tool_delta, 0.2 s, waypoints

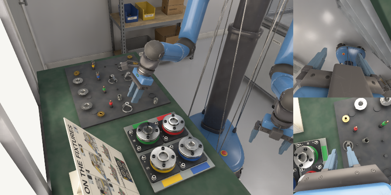R -43 612 691, -37 91 -18, -42 0 91, 32. L 463 658 492, 0 100 0, -87 0 49, 94. Base. Camera 704, 2 66 75, 100 -2 0

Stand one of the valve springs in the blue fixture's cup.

R517558510499501501500 L500500500
